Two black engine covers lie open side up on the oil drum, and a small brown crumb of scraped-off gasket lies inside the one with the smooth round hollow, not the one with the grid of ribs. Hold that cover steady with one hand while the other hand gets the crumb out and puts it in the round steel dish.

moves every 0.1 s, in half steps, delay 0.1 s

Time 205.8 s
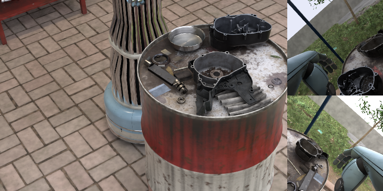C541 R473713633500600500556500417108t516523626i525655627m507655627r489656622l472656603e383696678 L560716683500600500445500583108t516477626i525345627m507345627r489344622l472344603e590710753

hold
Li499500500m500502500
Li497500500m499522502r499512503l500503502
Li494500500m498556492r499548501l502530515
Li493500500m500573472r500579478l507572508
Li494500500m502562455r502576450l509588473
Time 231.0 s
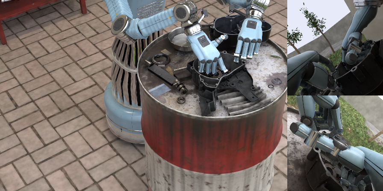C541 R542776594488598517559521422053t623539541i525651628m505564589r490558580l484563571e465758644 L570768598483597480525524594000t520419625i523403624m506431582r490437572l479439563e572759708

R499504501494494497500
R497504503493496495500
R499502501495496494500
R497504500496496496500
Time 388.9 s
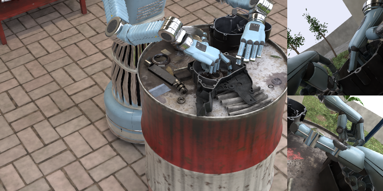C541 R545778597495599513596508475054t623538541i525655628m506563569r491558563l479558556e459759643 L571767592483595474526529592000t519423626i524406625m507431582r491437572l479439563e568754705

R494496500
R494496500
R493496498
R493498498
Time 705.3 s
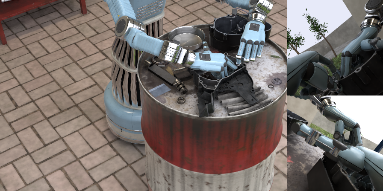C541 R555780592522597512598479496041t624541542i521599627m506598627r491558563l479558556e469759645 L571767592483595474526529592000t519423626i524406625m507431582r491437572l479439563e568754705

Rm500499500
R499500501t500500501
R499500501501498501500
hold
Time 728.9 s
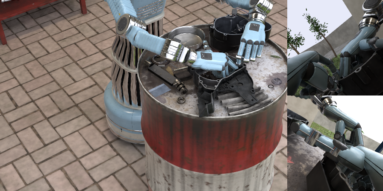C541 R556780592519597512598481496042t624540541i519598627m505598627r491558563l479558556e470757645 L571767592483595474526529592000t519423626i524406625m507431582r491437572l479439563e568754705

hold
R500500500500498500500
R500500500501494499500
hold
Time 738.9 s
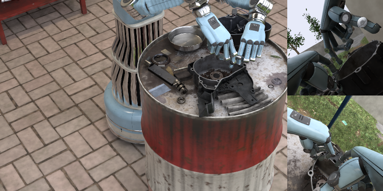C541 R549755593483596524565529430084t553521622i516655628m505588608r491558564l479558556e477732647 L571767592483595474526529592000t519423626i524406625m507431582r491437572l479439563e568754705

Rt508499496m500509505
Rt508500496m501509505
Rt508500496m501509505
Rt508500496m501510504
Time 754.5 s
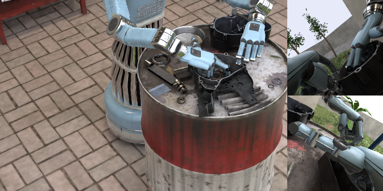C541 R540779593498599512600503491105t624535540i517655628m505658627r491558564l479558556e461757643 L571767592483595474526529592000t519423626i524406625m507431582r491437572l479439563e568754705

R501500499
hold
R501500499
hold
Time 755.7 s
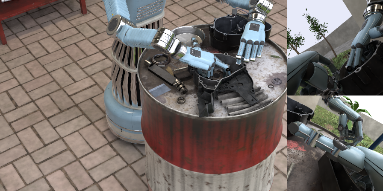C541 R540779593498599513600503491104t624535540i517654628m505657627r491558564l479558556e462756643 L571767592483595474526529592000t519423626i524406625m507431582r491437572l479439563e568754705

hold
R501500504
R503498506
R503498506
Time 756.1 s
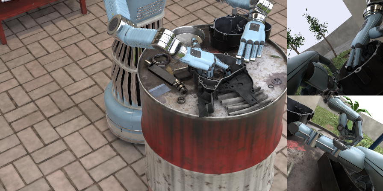C541 R540779593498599512600503491104t624535540i517654628m505657627r491558564l479558556e461756643 L571767592483595474526529592000t519423626i524406625m507431582r491437572l479439563e568754705

hold
R500500500
R501500499
R501500499
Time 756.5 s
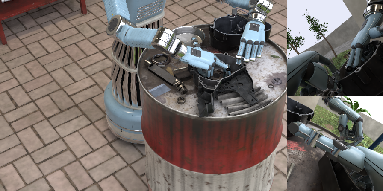C541 R541779593498599513600503491104t624535540i517654628m505657627r491558564l479558556e461756643 L571767592483595474526529592000t519423626i524406625m507431582r491437572l479439563e568754705

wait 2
R500500500
R499498501
hold
R499498501
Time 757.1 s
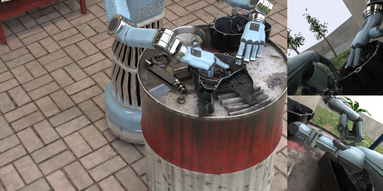C541 R541779593498599513600503491104t624535540i517654628m505658627r491558564l479558556e461756643 L572767592483595474526529592000t519423626i524406625m507431582r491437572l479439563e568754705

R499496501
R499494501
R500492500
R500486500500500503500
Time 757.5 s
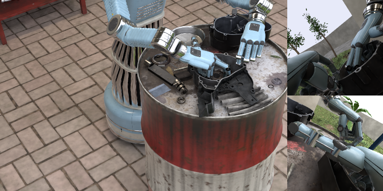C541 R540779593498599513600503491105t624535540i517655628m505658627r491558564l479558556e461756643 L571767592483595474526529592000t519423626i524406625m507431582r491437572l479439563e568754705

R501472499500502503500
R503458497500502506500
R503452497501504507500
R506450497500504508500
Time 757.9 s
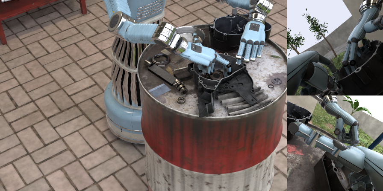C541 R541772592495599513599506490105t624535540i517655628m505658627r491558564l479558556e465749643 L571767592483595474526529592000t519423626i524406625m507431582r491437572l479439563e568754705

R504450499498506510500
R506450500501508510500
R506454500501508510500
R506458500500506508500
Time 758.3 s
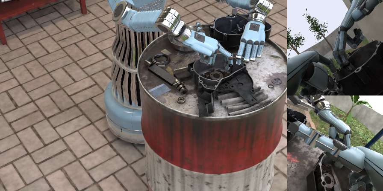C541 R541761592489598514598513485105t624535540i517655628m505658627r491558564l479558556e471737644 L571767592483595474526529592000t519423626i524406625m507431582r491437572l479439563e568754705

R504466499501504507500
R504476499500504506500
R503486500
hold
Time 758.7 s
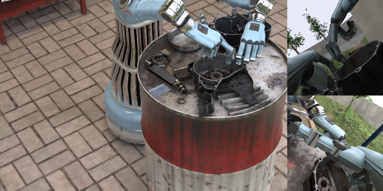C541 R542755592485598515597518481105t624535540i517655628m505658627r491558564l479558556e476729647 L571767592483595474526529592000t519423626i524406625m507431582r491437572l479439563e568754705

hold
hold
Ri507501499m501489502
Rm502487503
Rm503487503
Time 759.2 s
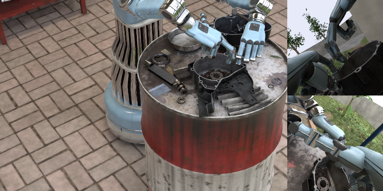C541 R542755592484598514597518481102t624535540i521655628m506653628r491558564l479558556e476729647 L571767592483595474526529592000t519423626i524406625m507431582r491437572l479439563e568754705

Rm502487502
Ri501500500m499487501
Rm497487501
Rm497487500
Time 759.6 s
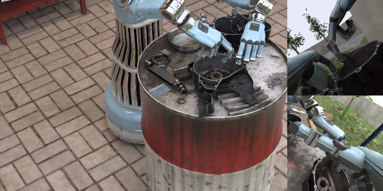C541 R542755591485598514597518481094t624535540i525656627m507636630r491558564l479558556e476729647 L571767592483595474526529592000t519423626i524406625m507431582r491437572l479439563e568754705

Rm499487500
Rm500487499
Rm500488498
Rm500488498
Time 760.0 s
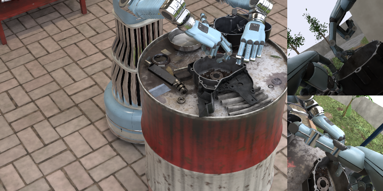C541 R542755591485598514597518481086t624535540i525656627m505620630r491558564l479558556e476729647 L571767592483595474526529592000t519423626i524406625m507431582r491437572l479439563e568754705

Rm500488497
R501498501500502500500t500499499m500488497
R503498503500510503500m500489496
R504498504500518506500m500489496
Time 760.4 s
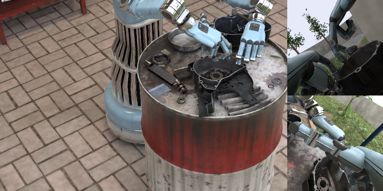C541 R542755592484598515596518480078t624535540i525656627m505605626r491558564l479558556e475731646 L571767592483595474526529592000t519423626i524406625m507431582r491437572l479439563e568754705

R507498505500522506500m500489495
R510498505500522506500m500490495
R507498505501524507500m500490495e492500497
R507496505501524507500m500490494
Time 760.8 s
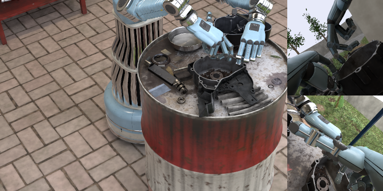C541 R544754593482597517590523464071t624536539i525656627m505591620r491558564l479558556e473733645 L571767592483595474526529592000t519423626i524406625m507431582r491437572l479439563e568754705

R507494505500524506500m500491494
R508496506500522506500m500491494
R507498505500522506500m501492493
R508498503500522506500m500492493
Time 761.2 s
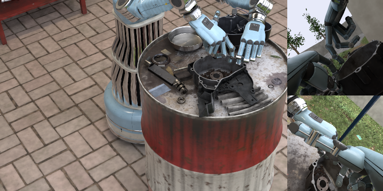C541 R545754593481596521581527449066t624536539i525656627m505580613r491558564l480558556e473733645 L571767592483595474526529592000t519423626i524406625m507431582r491437572l479439563e568754705

R507498505500520506500m500492493
R504496504500516506500m500493493
R501496501500510503500m500493492
Rm500494492
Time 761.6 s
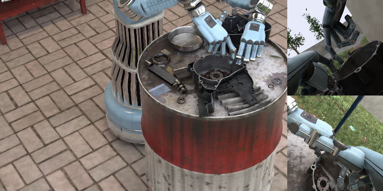C541 R546753594480595524572530438061t624536539i525656627m505570604r491558564l480558556e475731646 L571767592483595474526529592000t519423626i524406625m507431582r491437572l479439563e568754705

Rm500494492
Rm500495492
Rm500495492
Rm500496492
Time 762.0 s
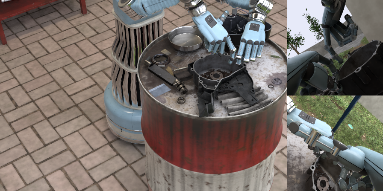C541 R546753594480595524572530437057t624536539i525656627m506562592r491558564l480558556e475732646 L571767592483595474526529592000t519423626i524406625m507431582r491437572l479439563e568754705

R499502501m500497493
R497514500499492496500m500499494
R494528500498486491500m500500495
R493534498496482490500m500501496
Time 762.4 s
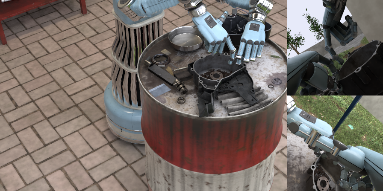C541 R546756594481596522575528440056t624536539i525656627m506560585r491558564l480558556e472736645 L571767592483595474526529592000t519423626i524406625m507431582r491437572l479439563e568754705

R494536500495480488500m500502496
R494538500495480488500m500502496
R493538498495482488500
R493538498496482487500
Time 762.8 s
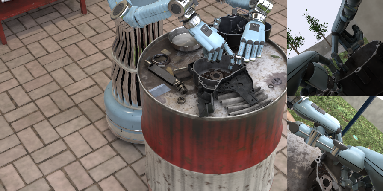C541 R545764593487598516585520451057t624536539i525656627m506562579r491558564l480558556e464745642 L571767592483595474526529592000t519423626i524406625m507431582r491437572l479439563e568754705

R492538500496484487500
R494534500498486489500
R494530500498488491500
R494526500499490493500
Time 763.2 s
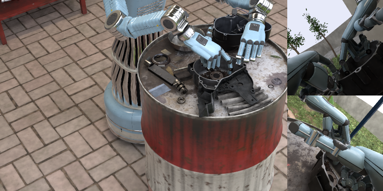C541 R544772593494599512591511461057t624536539i525656627m506562579r491558564l480558556e459754642 L571767592483595474526529592000t519423626i524406625m507431582r491437572l479439563e568754705

R496524501500492494500
R499520501
R500518503
hold
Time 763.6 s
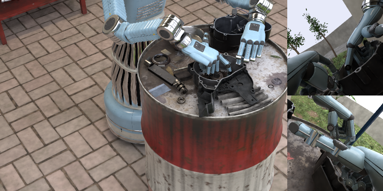C541 R544777593496599512593507465057t624535539i525656627m506562579r491558564l480558556e457757642 L572767592483595474526529592000t519423626i524406625m507431582r491437572l479439563e568754705

hold
hold
R499502501
hold
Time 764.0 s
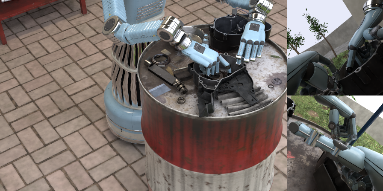C541 R544778593496599512593508465057t624535539i525656627m506562579r491558564l480558556e457758642 L571767592483595474526529592000t519423626i524406625m507431582r491437572l479439563e568754705

R499502501
R500502503
hold
R500500500
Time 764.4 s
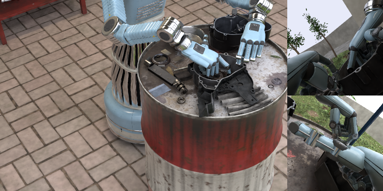C541 R543779593496599512593508465057t624535539i525656627m506562579r491558564l480558556e456758642 L571767592483595474526529592000t519423626i524406625m507431582r491437572l479439563e568754705

Ri500499501
hold
hold
R497498503
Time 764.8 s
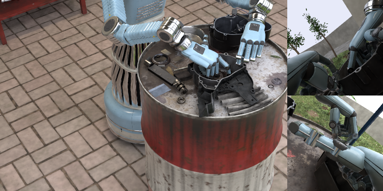C541 R543779593496599512593508465057t624535539i525655628m506562579r491558564l480558556e456758642 L571767592483595474526529592000t519423626i524406625m507431582r491437572l479439563e568754705

R496498504
R494500503i500499500
R496500501i500500499
R497500503
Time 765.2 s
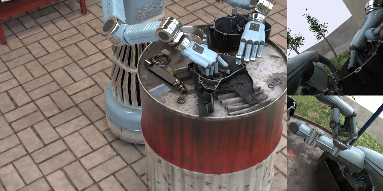C541 R543779593496599512593507465057t624535539i525655628m506562579r491558564l480558556e455758642 L571767592483595474526529592000t519423626i524406625m507431582r491437572l479439563e568754705

R496500504
hold
R497498503i500500501
hold
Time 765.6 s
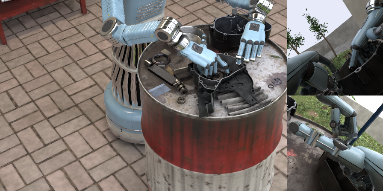C541 R542779594496599512593508465057t624535539i525655627m506562579r491558564l480558556e454759642 L572767592483595474526529592000t519423626i524406625m507431582r491437572l479439563e568754705

Ri500500502
Rt500499500i500499501
hold
R499500501i500498500
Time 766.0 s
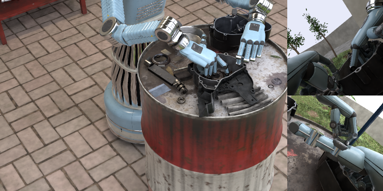C541 R542778594497599512593507465055t624537540i525656628m506562579r491558564l480558556e454759642 L571767592483595474526529592000t519423626i524406625m507431582r491437572l479439563e568754705

Ri500498499
R496500501i500499499
R496500501
R496498501
